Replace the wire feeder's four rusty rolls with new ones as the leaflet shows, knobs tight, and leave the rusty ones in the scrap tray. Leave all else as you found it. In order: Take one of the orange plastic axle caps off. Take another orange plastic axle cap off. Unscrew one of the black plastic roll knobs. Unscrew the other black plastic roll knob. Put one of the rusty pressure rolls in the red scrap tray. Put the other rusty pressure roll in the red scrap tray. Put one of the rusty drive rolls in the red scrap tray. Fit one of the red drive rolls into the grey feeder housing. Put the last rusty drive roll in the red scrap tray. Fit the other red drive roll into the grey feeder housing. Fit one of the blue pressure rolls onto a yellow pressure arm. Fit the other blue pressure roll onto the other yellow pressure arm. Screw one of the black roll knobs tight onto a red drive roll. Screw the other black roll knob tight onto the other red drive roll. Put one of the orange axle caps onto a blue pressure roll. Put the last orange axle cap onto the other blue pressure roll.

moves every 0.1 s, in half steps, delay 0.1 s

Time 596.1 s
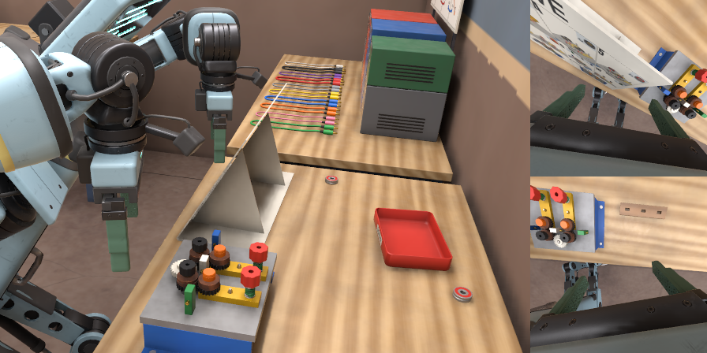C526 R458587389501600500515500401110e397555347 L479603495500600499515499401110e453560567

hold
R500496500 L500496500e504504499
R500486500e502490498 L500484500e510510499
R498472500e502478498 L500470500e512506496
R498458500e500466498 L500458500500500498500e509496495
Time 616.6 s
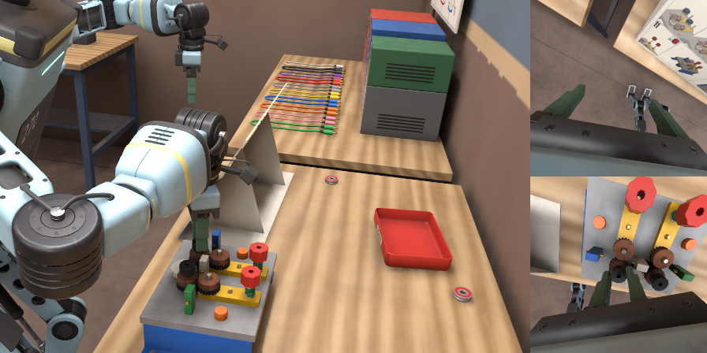C526 R475628447500600501538501407026e442584378 L453610600500600500512500401110e386561638

R500500500500398500500
R500500500500396498500
R500500500500396498500e502486498
R500500500498398500500
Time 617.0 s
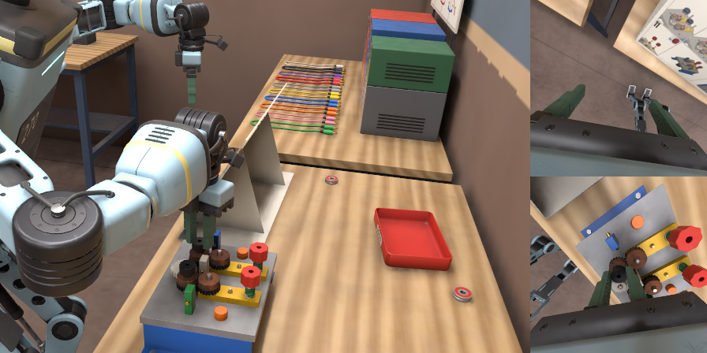C526 R475628447500600501592500460026e442583378 L453610600500600500512500401110e386561638

R500500500498398500500
R502498500500398498500
R502498500500396498500
R502498500500396500500
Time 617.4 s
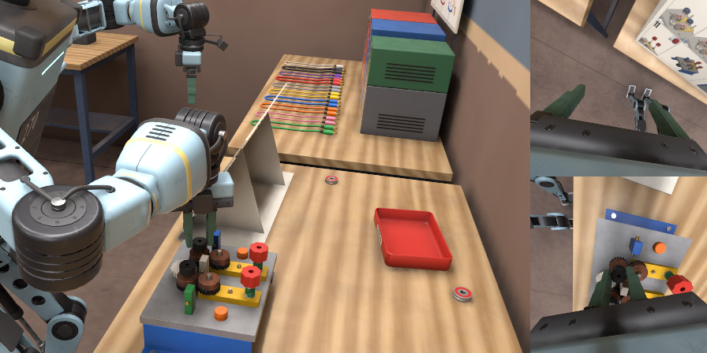C526 R475628447500600501593500536026e443581378 L453610600500600500512500401110e386561638

R502498500500396500500
R502498500500396498500e501488496
R502498500500398498500
R502498500500398500500
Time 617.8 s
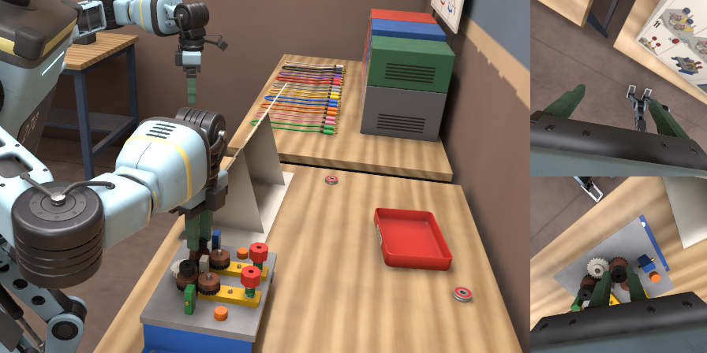C526 R475627447500600501541499591026e443579378 L453610600500600500512500401110e386561638

R502498500500396500500
R502498500500396498500
R502498500500396498500
R502498500500398500500e500488498
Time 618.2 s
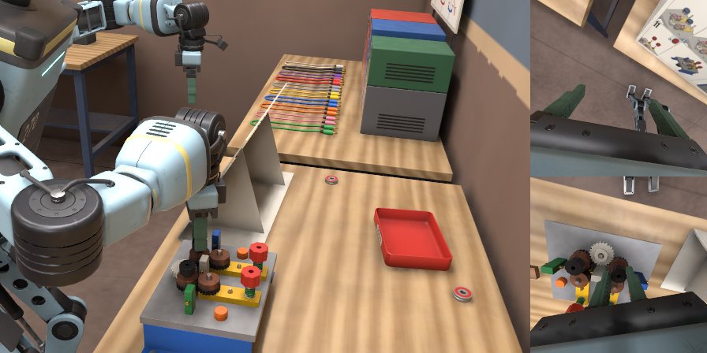C526 R475627447500600501465500594026e443578377 L453610600500600500512500401110e386561638

R502498500500398500500
R502498500500420500500
R502498500500462500500
hold
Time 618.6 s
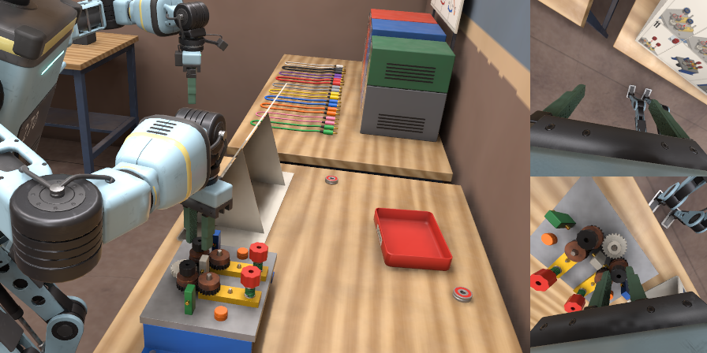C526 R475627447500600501416500554026e443577377 L453610600500600500512500401110e386561638

hold
R502498500500500500510
R502498500500500498508
R500500500
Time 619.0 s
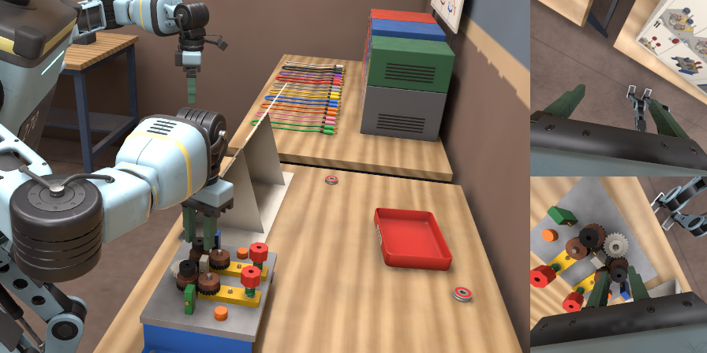C526 R475627447500600501415500553035e443577377 L453610600500600500512500401110e386561638

hold
R498502500500508502500
R500500500500544502500
R500500502500582500500
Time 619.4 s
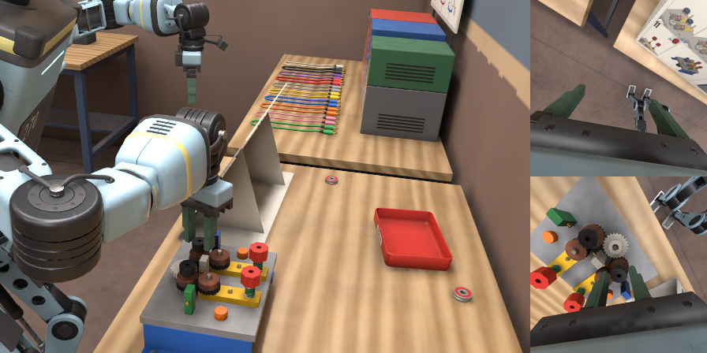C526 R475627447500600501419500559034e443577377 L453610600500600500512500401110e386561638

R500500502500600500500e502502500
R500500500500604500500
R500500500500604500500
R500500500500604498500
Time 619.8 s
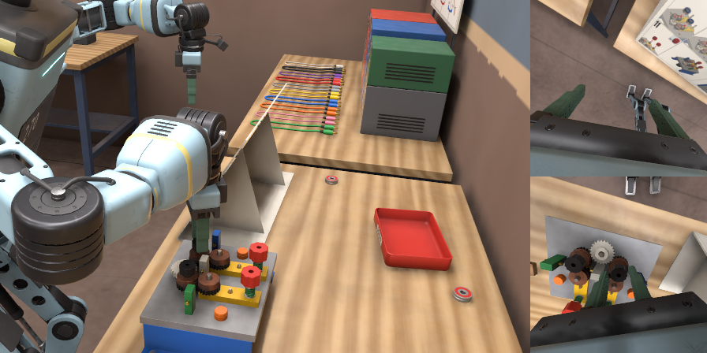C526 R475627447500600501480499598034e443578377 L453610600500600500512500401110e386562638

R500500500500604500500
R500500500500604500500e498502498
R500500500500604500500
R500500500500604500500
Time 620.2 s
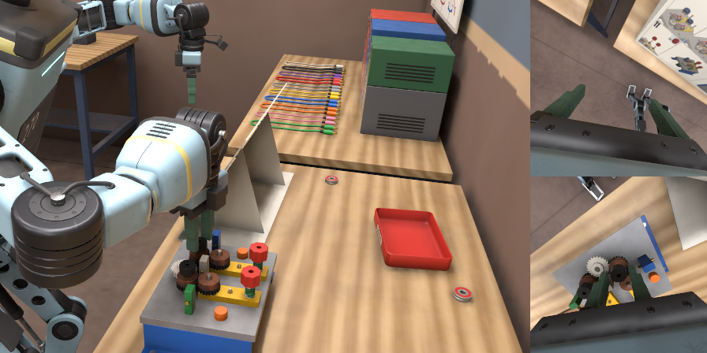C526 R475627447500600501555499583034e443579377 L453610600500600500512500401110e386561638

R500500500500604500500
R500500500500604500500
R500500502500602500500e500502500
R500500502500604500500
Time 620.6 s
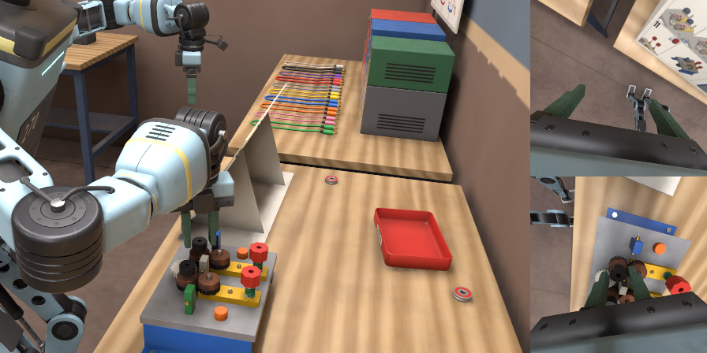C526 R475627447500600501598500520034e443581378 L453610600500600500512500401110e386561638

R500500500500604500500
R500500500500604500500
R500500500500604500500
R500500500500604500500e500502500
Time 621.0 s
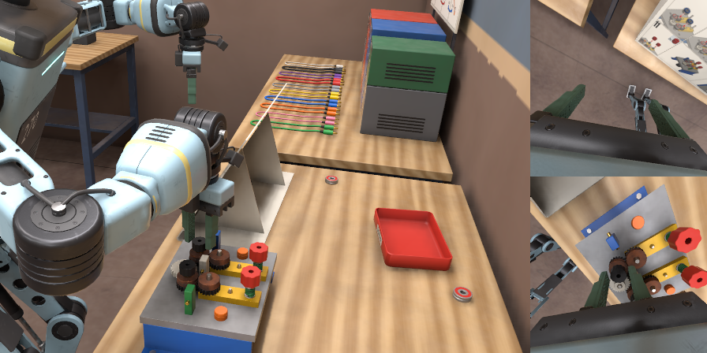C526 R475627447500600501584500445034e443582378 L453610600500600500512500401110e386561638

R500500500500604498500
R500500498500602498500
R500500500502604500500
R500500500502604500500
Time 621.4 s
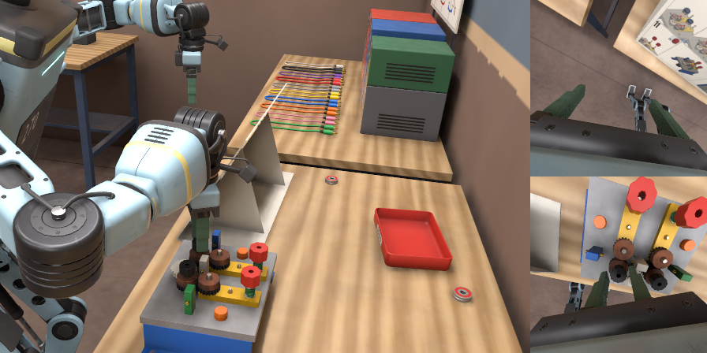C526 R475627447501600500521500402034e442584378 L453610600500600500512500401110e386561638

R500500500500604500500e500504502
R498500500500604500500
R500500500500604500500
R500500500502604500500
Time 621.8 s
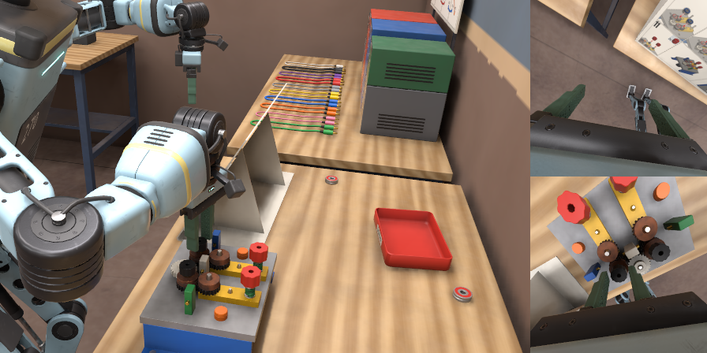C526 R475627447501600500445501416034e442585379 L453610600500600500512500401110e386561638

R500500500502604500500
R500500500500596500500e500504502
R500500502500560500500
R500500502500522500500
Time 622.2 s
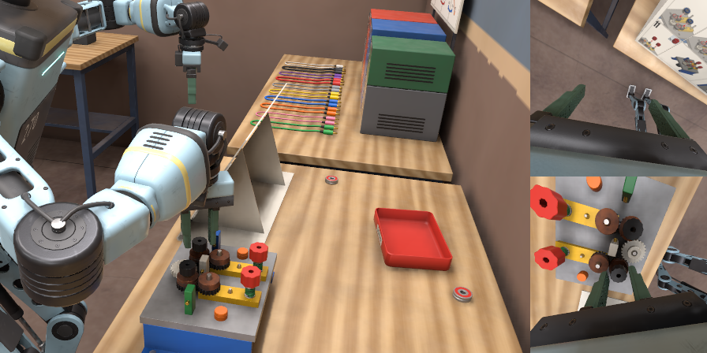C526 R475627447500600501404501473034e442587379 L453610600500600500512500401110e386561638

hold
hold
R500500498500498500466
hold
